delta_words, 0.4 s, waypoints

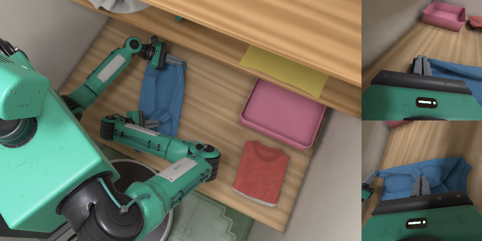R -132 1199 454, 71 63 32, 4 41 -91, 3. L -38 1194 734, 90 42 -9, -14 9 -99, 2. Base. Camera 1265, -2 93 36, 100 2 0

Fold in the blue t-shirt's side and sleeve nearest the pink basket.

R left 7 down 8 cw 1 tipright 1 close 1 L left 3 down 2 away 1 tipright 1 close 1 B500500500
